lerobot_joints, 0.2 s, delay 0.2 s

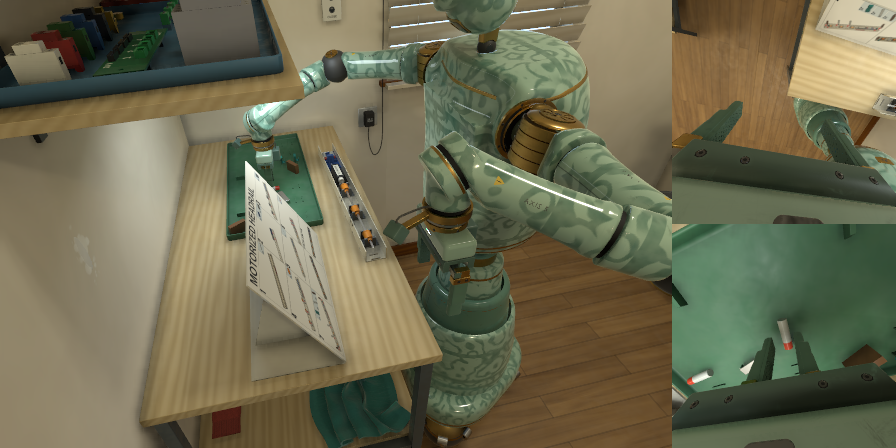R joints 91 45 -106 71 116 -83 56, 556 -351 44, 0 0 -100, -11 -99 0, 27. L joints 107 91 -84 133 147 -128 89, 310 384 247, 0 1 -100, 0 -100 -1, 110. Torso joints 342. Base. Camera 539 814 735, -13 -78 -61, -98 21 -6
{"right_j1.pos": 90.9, "right_j2.pos": 45.2, "right_j3.pos": -105.7, "right_j4.pos": 71.0, "right_j5.pos": 116.4, "right_j6.pos": -83.0, "right_j7.pos": 56.2, "right_grip.pos": 25, "left_j1.pos": 107.0, "left_j2.pos": 90.7, "left_j3.pos": -83.7, "left_j4.pos": 132.7, "left_j5.pos": 146.9, "left_j6.pos": -128.4, "left_j7.pos": 89.1, "left_grip.pos": 100, "t1.pos": 342.0, "forward.pos": 0.0, "left.pos": 0.0, "turn_left.pos": 0.0}

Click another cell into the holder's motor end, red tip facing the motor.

{"right_j1.pos": 87.9, "right_j2.pos": 44.4, "right_j3.pos": -105.2, "right_j4.pos": 69.1, "right_j5.pos": 114.4, "right_j6.pos": -79.6, "right_j7.pos": 53.7, "right_grip.pos": 25, "left_j1.pos": 107.0, "left_j2.pos": 90.7, "left_j3.pos": -83.7, "left_j4.pos": 132.7, "left_j5.pos": 146.9, "left_j6.pos": -128.4, "left_j7.pos": 89.1, "left_grip.pos": 100, "t1.pos": 342.0, "forward.pos": 0.1, "left.pos": 0.0, "turn_left.pos": 0.0}
